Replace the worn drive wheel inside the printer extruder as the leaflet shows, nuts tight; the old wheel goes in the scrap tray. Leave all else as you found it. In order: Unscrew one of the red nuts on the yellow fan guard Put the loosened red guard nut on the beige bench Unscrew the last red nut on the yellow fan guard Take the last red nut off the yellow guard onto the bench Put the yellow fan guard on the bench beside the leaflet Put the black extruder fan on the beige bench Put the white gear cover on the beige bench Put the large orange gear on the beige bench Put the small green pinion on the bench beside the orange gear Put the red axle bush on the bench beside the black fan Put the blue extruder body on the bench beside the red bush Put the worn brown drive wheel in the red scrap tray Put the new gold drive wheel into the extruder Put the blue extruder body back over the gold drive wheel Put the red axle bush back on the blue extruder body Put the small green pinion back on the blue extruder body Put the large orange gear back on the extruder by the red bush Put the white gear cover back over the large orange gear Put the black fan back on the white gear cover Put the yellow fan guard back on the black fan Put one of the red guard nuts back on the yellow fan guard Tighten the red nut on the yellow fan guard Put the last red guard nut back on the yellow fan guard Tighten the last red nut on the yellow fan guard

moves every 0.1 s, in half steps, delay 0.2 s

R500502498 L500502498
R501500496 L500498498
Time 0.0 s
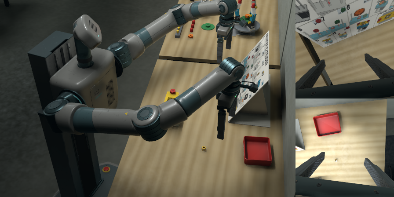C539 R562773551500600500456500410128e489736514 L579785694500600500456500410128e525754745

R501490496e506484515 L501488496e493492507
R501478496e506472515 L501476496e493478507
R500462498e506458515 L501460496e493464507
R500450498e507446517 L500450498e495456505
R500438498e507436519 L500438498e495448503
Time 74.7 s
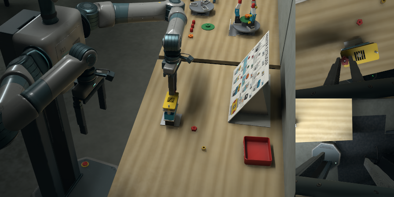C539 R440739527500600500461500408128e381696469 L513795635500600500478500402025e518733717

L503500497500360500500
L503500497500360500500e495504515
L503500497500364500500
L503500497500400500500
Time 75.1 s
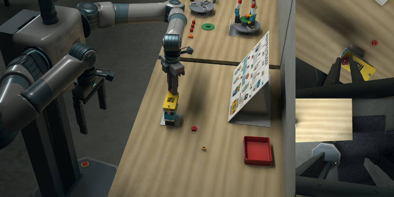C539 R440739527500600500461500408128e381696469 L513795634500600500557500418025e518735716

hold
L502500498500482500500
hold
hold
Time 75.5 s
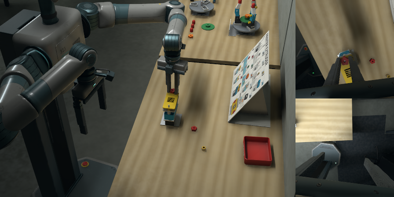C539 R440739527500600500461500408128e381696469 L513795634500600500591500459025e518736716

hold
L502500498500500500514
hold
hold
hold
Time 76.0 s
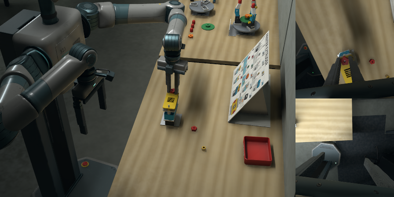C539 R440739527500600500461500408128e381696469 L513795634500600500592500460034e518736716

L501502496500522500500
L501502496500564500500
L501502496500606500500
L500502498500630500500e496488518
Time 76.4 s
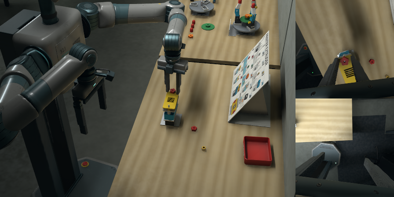C539 R440739527500600500461500408128e381696469 L513794635500600500591500458039e518736717

L500502498500638500500
L500502498500640500500
L501502496500642500500
L501502496500642500500
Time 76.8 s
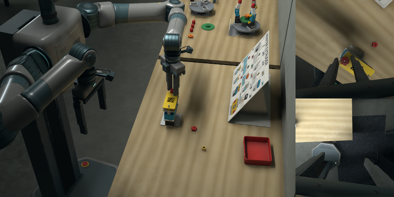C539 R440739527500600500461500408128e381696469 L513794635500600500544500410039e518734717

L501502496500640500500e497488514
L501502496500640500500
L502502498500640500500
L500502498500640500500
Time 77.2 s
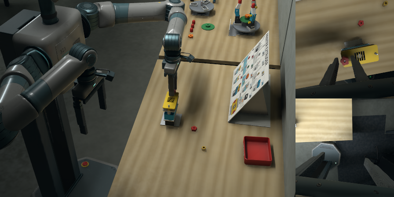C539 R440739527500600500461500408128e381696469 L513794634500600499463499407039e518733717

L500502498500640500500
L501502496500640498500e497488514
L501502496500640498500
L503502497500640498500
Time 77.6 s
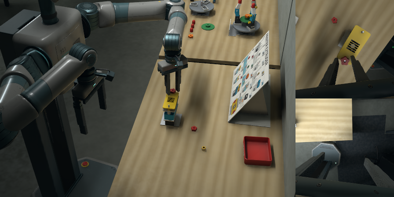C539 R440739527500600500461500408128e381696469 L513795635499600500407499464039e518732717

L500502498500640500500
L500502498500640500500
L500502498500640500500
L502502498500642500500e496488511
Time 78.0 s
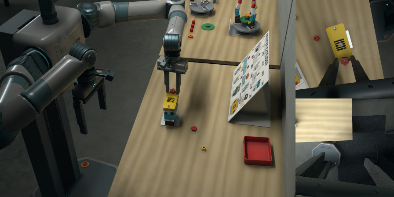C539 R440739527500600500461500408128e381696469 L513795634500600500410500544039e518730717

L503502497500642500500
L503500497500640500500
L501502496500640500500
L501502496500640500500
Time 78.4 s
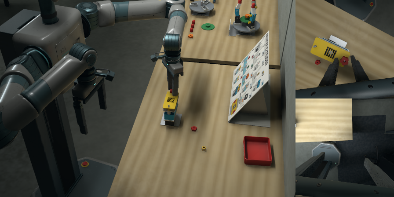C539 R440739527500600500461500408128e381696469 L513795635500600500462500593039e518729717

L500502498500640500500
L500502498498640500500e495490513
L500502498498640500500
L501502496500630500500
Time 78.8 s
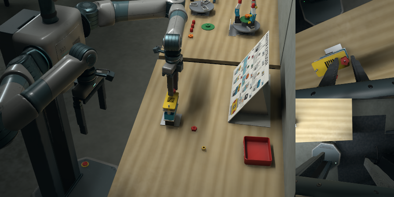C539 R440739527500600500461500408128e381696469 L513795634500600500552500585039e518728717

L503500497500590500500
L503502497500546500500
hold
L500502498
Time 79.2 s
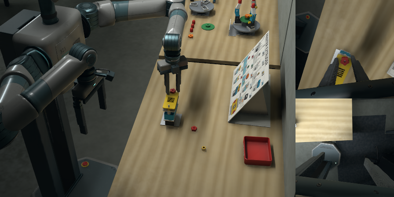C539 R439739527500600500461500408128e381696469 L513794634500600500596500527039e519727717

hold
L500502498500500500475
hold
hold
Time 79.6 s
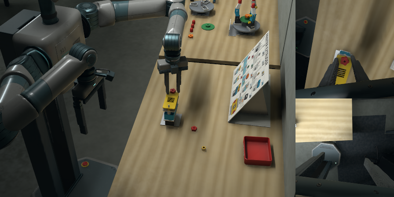C539 R440739527500600500461500408128e381696469 L513794635500600499598500521039e519727717

hold
hold
L503502497502472500500
L503502497502426500500
L503500497502386500500e496502507
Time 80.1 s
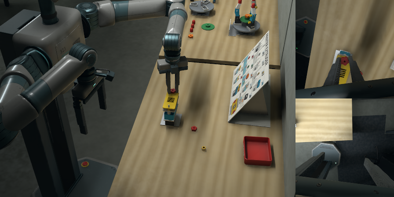C539 R440739527500600500461500408128e381696469 L513794635500600499598500521025e518727717

L503500497502366500500
L502500498502362500500
L502500498502362500500e496502509
L502500498502360500500
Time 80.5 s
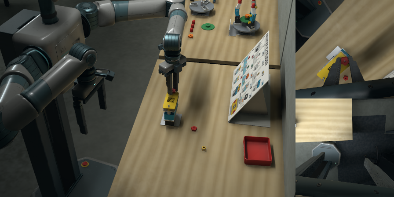C539 R440739527500600500461500408128e381696469 L513794635500600500566500575025e519728717

L502500498502360500500
L503498497502360500500
L503498497502360498500
L502498498502360498500e496502509
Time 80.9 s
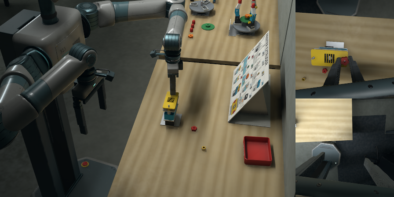C539 R439739527500600500461500408128e381696469 L513794635500600500500500600025e518729717

L502498498502360500500
L502498498502360500500
L502498498502360500500e496502509
L502498498502360500500
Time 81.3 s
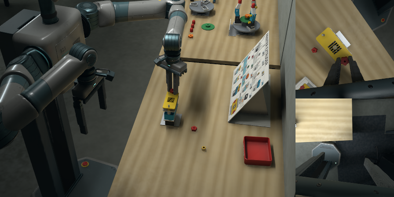C539 R440739527500600500461500408128e381696469 L513794634500600500420500560025e518730717

L502496498502360500500
L502496498502360500500
L502496498502360500500e496500509
L502496498502360500500
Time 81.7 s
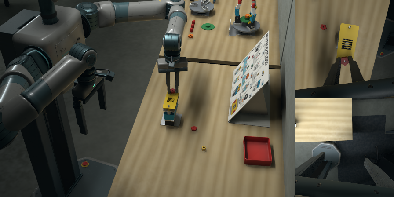C539 R440739527500600500461500408128e381696469 L513794634500600500402500482025e518731717

L502496498502360500500
L502496498500360500500
L500494498500360500500e496500511
L500494498500360500500
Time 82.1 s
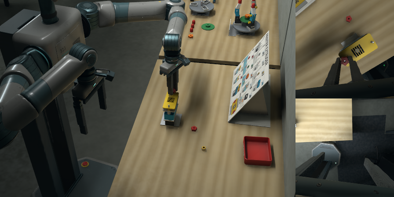C539 R440739527500600500461500408128e381696469 L513794635500600500446500416025e518732717

L500494498500360500500
L500494498500360500500
L501494496500380500500
L501502496500424500500
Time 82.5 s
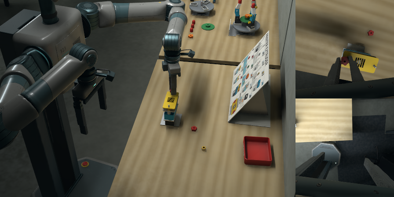C539 R440739527500600500461500408128e381696469 L513794635500600500526500403025e518733717

Le497494516
hold
hold
hold
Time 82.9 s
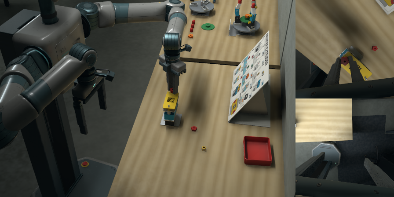C539 R440739527500600500461500408128e381696469 L513793635500600500564500423025e518734716

L500490498
L503478497502502500500
L507464495502514500500
L513460495502530500500
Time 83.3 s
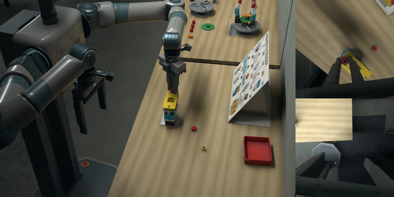C539 R440739527500600500461500408128e381696469 L513792635500600500564500423025e518733717

L524466491500560502500
L535480489500584502500
L543492489500602500500
L545498489500608500500
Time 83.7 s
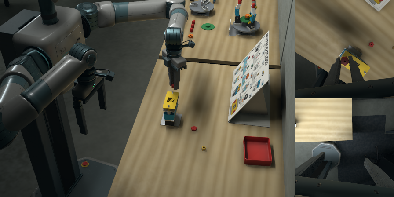C539 R439739527500600500461500408128e381696469 L515786634500600500546500411025e519729716

L545500489500610500500
L544502487500612500500
L544502487500612498500e500494500
L544502487500612498500e500492500
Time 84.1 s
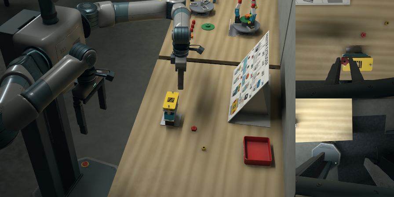C539 R440739527500600500461500408128e381696469 L523785632499600500484500401025e519729714

L546504487500612498500e500492500
L545506489500612500500e500496500
L545512489500612500500e500502502
L545520489500610500500e500504500
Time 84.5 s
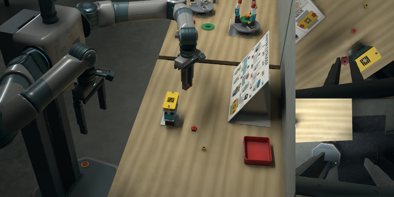C539 R440739527500600500461500408128e381696469 L530785631500600501427500432025e520728712

L544540487500606500500e500510498
L541558488500600500500
L531578490500578500500
L522590494498554498500
